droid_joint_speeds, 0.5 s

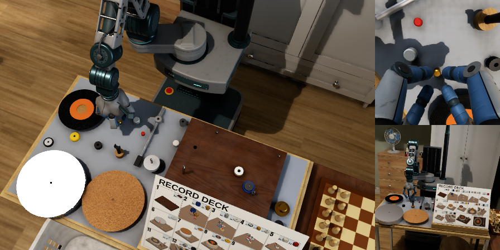R joints 65 -71 11 132 0 37 72, 413 -118 822, 0 0 -100, 41 -91 0, 28, tips 0 -23 158, 24 0 158, 0 24 157, -23 0 157. Torso joints 530. Base. Camera 907 370 2053, -41 -18 -89, -42 91 1

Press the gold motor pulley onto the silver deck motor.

[-0.01, 0.01, 0.10, 0.03, 0.00, -0.13, 0.00, 0.82, 0.000, 0.000, 0.000, 0.000, 0.000, 0.000, 0.000, 0.000, 0.000, 0.000, 0.000, 0.000, 0.000, 0.000, 0.000, 0.000]
